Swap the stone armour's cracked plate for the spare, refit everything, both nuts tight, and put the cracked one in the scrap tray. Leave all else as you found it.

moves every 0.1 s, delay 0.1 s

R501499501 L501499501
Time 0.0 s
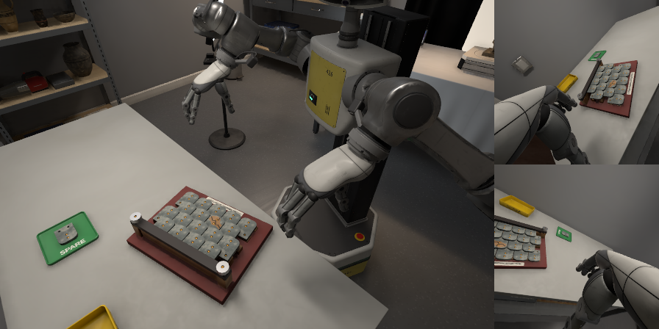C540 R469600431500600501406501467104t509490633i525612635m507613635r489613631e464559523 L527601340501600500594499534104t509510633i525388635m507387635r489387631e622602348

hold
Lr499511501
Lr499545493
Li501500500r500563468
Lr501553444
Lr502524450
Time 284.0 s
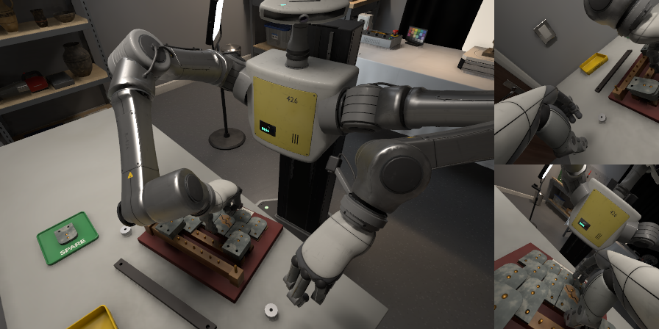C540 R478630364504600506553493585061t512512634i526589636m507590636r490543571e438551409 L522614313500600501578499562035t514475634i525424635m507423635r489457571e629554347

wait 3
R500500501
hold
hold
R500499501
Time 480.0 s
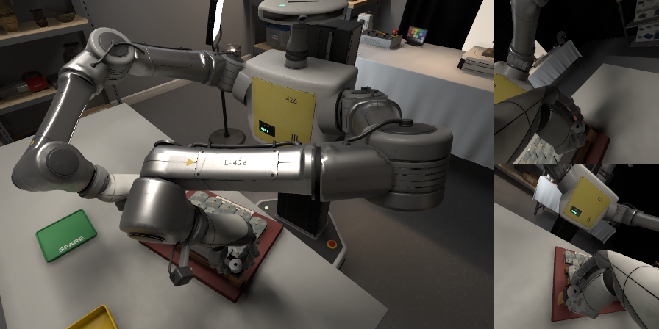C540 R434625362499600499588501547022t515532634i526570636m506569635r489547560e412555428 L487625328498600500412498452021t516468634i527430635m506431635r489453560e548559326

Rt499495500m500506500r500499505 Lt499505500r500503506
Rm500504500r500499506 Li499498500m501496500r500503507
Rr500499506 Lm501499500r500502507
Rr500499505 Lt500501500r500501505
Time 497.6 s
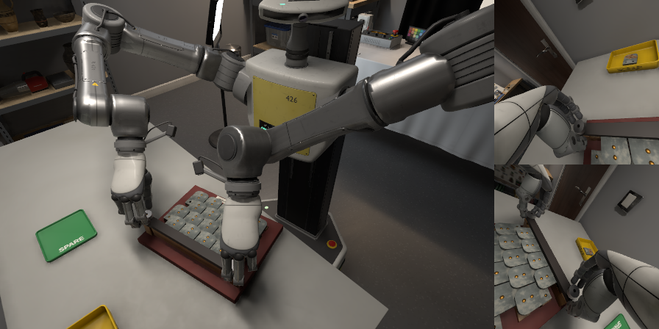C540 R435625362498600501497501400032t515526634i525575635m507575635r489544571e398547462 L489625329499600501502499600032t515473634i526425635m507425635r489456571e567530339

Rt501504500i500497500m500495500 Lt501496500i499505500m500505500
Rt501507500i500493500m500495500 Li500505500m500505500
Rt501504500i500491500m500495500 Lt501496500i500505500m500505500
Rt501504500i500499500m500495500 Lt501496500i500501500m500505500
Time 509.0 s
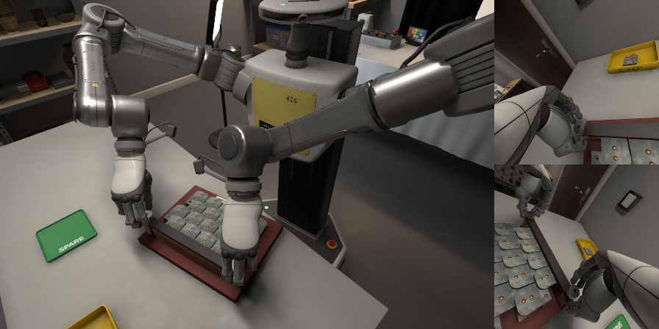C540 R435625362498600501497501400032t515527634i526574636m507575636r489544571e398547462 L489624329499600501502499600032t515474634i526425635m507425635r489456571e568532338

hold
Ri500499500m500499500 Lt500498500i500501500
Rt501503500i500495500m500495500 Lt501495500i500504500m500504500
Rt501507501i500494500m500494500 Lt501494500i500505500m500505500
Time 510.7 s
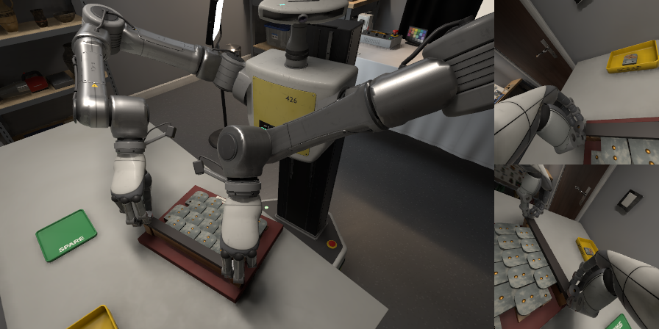C540 R435625362499600501493501400018t516534634i526569635m507568635r489544563e398546461 L489624329500600501506499600018t516466634i526432635m507431635r489455563e569532337

R502499501500527501500t500508498 L501499501499527501500t500489497
R502499500500529501500t500509497r500501498 L502499501500529501500t500489497r500499498e532513494
R501498500500530501500t500510497i498493498m500495498e522481477 L502499501500530501500t500489497e533513495
R500498501500530501500t500512496r499502499e522483476 L501499501500530501500t500489497r500498499e531513496
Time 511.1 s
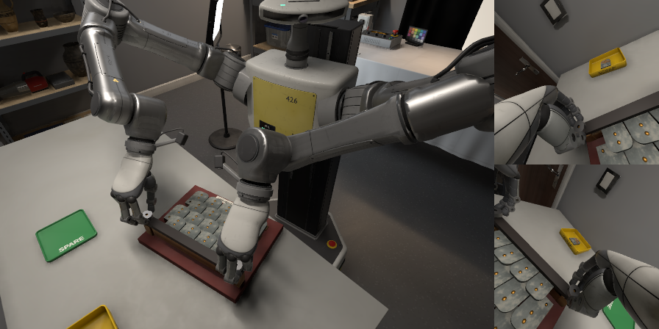C540 R435625362499600501455501411018t516534634i526568635m507568635r489546560e406538454 L489624329500600501544499590018t516466634i526431635m507432635r489454561e581537335

R501499501500529501500t500513496m500495498e521487475 L501499501500530501500t500489497
R501499501500529500500t500513496i499493498e521491475 L501499501500529501500t500489497
R500498501500529500500t500512496 L501499501500529500500t500489497
R500499501500529501500t500512496 L500499501500530500500t500489497
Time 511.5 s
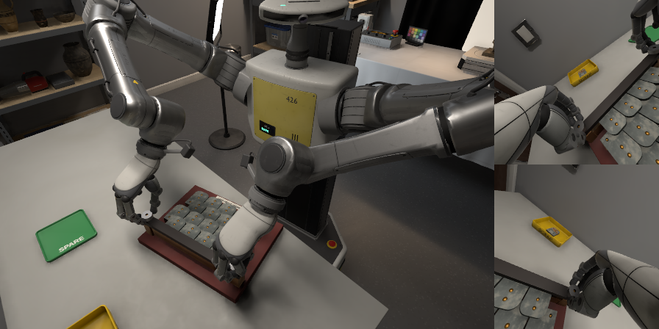C540 R435625362500600501423501437018t516534634i526568635m507568635r488547560e415533445 L490625329500600500577500564018t516465634i526431635m507431635r489453560e592541335

R500499501500529501500t500512496 L500499501500530501500t500490497m500505498
R500499501500529501500t500513497 L501499501500529501500t499490497e511505500
R500499501500530500500t500513497 L501499501500529500500t499490497e505501500
R500499501500529500500t500513497 L501499501500529500500t499490497e499498500
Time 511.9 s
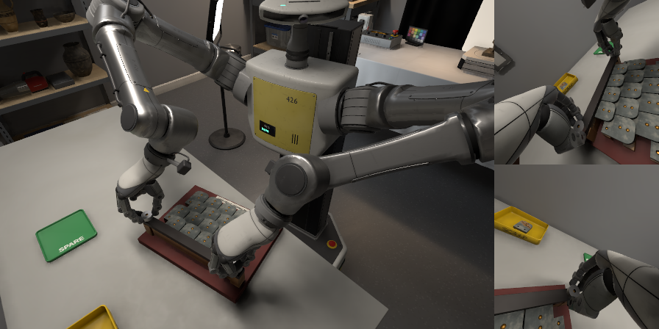C540 R435625361500600501403500474017t516534634i526567635m507567635r488547560e422532436 L490625328500600500596500527018t516465634i526431635m507431635r489453560e597543335

R500499501500529500500t500513496 L500499501500529500500t499490497e497502498
R500499501500529500500t500513496 L500499501500529500500t499491497i499508498e495508494
R500499501500529500500t500513496 L500500501500529500500t499490497e493513491
R500499500500529500500t500513496 L500500502500529500500t499491498e491517488
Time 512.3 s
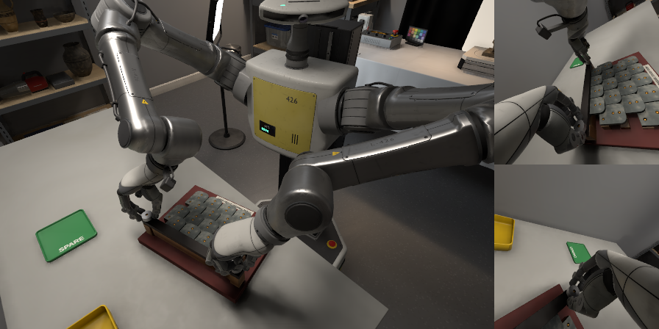C540 R434625361500600500401500515017t516534634i526567635m507567635r488547560e428535428 L490625327499600499599501486017t516464633i526430635m507432635r489453560e596545333

R500499500500529500500t499513496 L500499502500529500500t499491498e488521486
R499499501500529500500t499513496 L500499502501530499500t499491498e485521485
R499500501500529499500t499513496 L501499502501530499500t499491498e481519486
R499500501500529499500t499513496m500497499 L500499503501530500500t498491497e479517487
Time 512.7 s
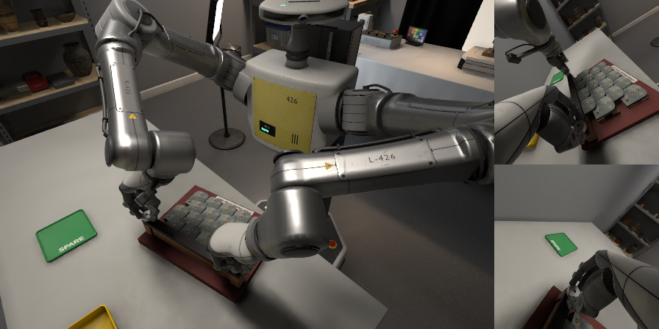C540 R434625361500600500416500554017t516534634i526567635m507567635r488547560e431539421 L489624327499600499585501447017t516464634i526430635m507431635r489453560e592553328

R499500501500529499500t499513496 L501499503500530500500t498492497e477516489
R499500501500529500500t499513496 L501499502500530499500t498491497e474514490
R499500501500529500500t499513496 L501499502500529499500t498491497e472513491
R499500501500529499500t499513497 L501499502500529499500t498491497e471511492
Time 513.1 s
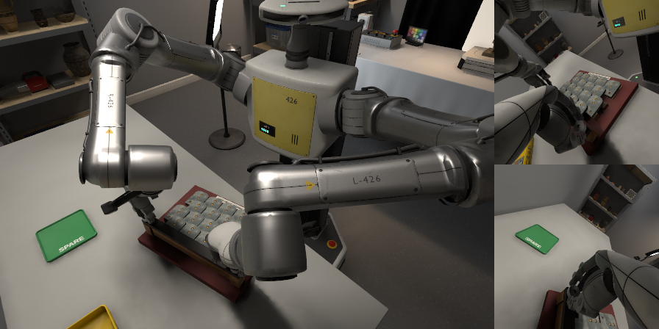C540 R434625361500600500445500584017t516534634i526567635m507567635r488547560e431545417 L489624327498600500555501417017t516465634i526431635m507431635r489453560e583558325

R499500502499529499500t499513496 L501499502500529499500t498491497e470510493
R499500502499529499500t499513497 L501499502500529499500t498491498e469510494
R499500502500529500500t499513496 L501499502499529499500t498491498i498508498e469509496
R499500501500530499500t499513496 L501499502499530499500t498491498e469508497
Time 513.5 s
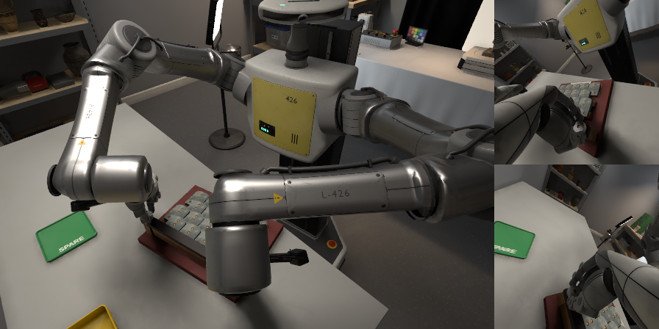C540 R434625362500600500484500599017t516533634i526567635m507567635r488547560e429550415 L488624327497600500517501401018t516465634i526431635m507432635r489453560e573561322

R499500501499529499500t499514496 L501499502499530499500t498490497e469507498
R499500502499529499500t499513496 L501499502499529499500t498490497e470507500
R499500502499529500500t498513496 L501499501499529499500t498490497e471507501
R499500502499529499500t498513496 L501499501499529499500t498489497m500504499e472502502
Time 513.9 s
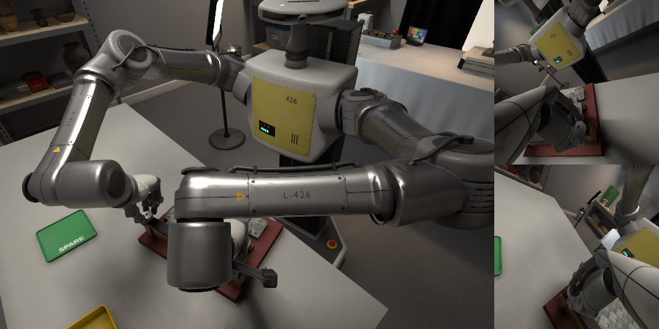C540 R434625362499600499525501597017t516534634i526567635m507567635r488547560e425554416 L488624327497600500475500403018t516466634i525431635m507432634r489453560e562563322

R499500502499530499500t498513496 L501499501499529499500t498489497e473499503
R498500502499530499500t498513496 L501499501498529499500t498490497e475500504
R498500502499529499500t498513496 L501499501498530499500t498489497e477503503
R499500502499529499500t498513496 L501499501499530499500t498489497e480504503
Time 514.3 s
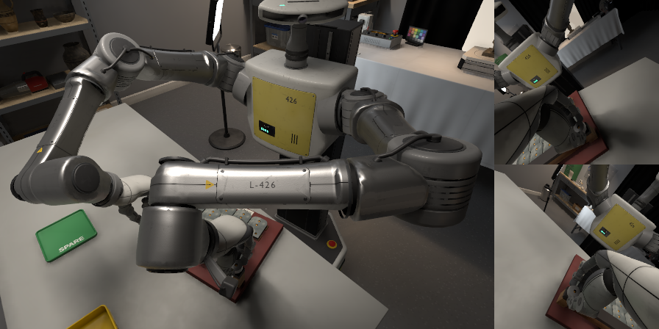C540 R434625362499600499563501578017t516534634i526567635m507567635r488547560e419555421 L488624328497600501438499422018t516466634i525432635m507433635r489453560e554563323

R499500502499529499500t498513497 L501499501499529499500t498489497e481497505
R499500502499529499500t498512496 L501499502499528499500t497489497e482488508
R499500502499521499500t498513496 L501499501499521500500t497489497e487487507
R499500502499510499500t498512496 L501499501499510500500t497489497
